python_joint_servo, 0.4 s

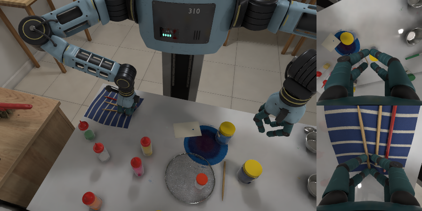R joints 87 56 -126 139 -121 75 99, 263 -205 20, -1 -14 -99, -99 15 -1, 6, tips 19 -11 131, 19 11 131, -19 7 130, -19 -5 130. L joints 91 76 -81 123 -85 98 113, 389 290 224, 0 0 -100, 43 90 0, 0, tips 19 8 131, 19 -7 130, -19 -11 131, -19 11 131. Torso joints 666. Base. Camera 730 46 735, -58 -14 -80, -18 98 -4
right.servo_j([1.520, 0.976, -2.197, 2.431, -2.113, 1.317, 1.721])
right.gripper.move(0.006)
right.move_thumb(0.019, -0.011, 0.131)
right.move_index(0.019, 0.011, 0.131)
right.move_middle(-0.019, 0.007, 0.130)
right.move_ring(-0.019, -0.005, 0.130)
left.servo_j([1.587, 1.321, -1.417, 2.153, -1.475, 1.709, 1.964])
left.gripper.move(0.000)
left.move_thumb(0.019, 0.008, 0.131)
left.move_index(0.019, -0.007, 0.130)
left.move_middle(-0.019, -0.011, 0.131)
left.move_ring(-0.019, 0.011, 0.131)
torso.move(0.666)
base.move(0.000, 0.000, 0.000)

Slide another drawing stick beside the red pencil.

right.servo_j([1.495, 1.047, -2.188, 2.439, -2.144, 1.324, 1.668])
right.move_middle(-0.019, 0.006, 0.130)
right.move_ring(-0.019, -0.007, 0.130)
left.servo_j([1.584, 1.321, -1.420, 2.154, -1.479, 1.704, 1.964])
left.move_thumb(0.019, 0.009, 0.131)
left.move_index(0.019, -0.005, 0.130)
torso.move(0.668)
